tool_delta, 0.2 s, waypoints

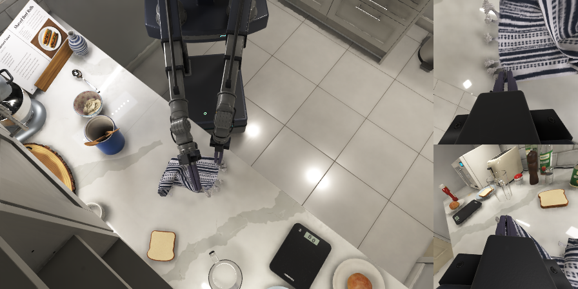R -77 1199 263, 27 37 -89, -90 43 -9, 2. L 1 1327 408, -8 91 -40, -98 -1 19, 7. Camera 1343, 0 94 34, 100 0 0

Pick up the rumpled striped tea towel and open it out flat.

R500500501500500500498 L500499501501500500493
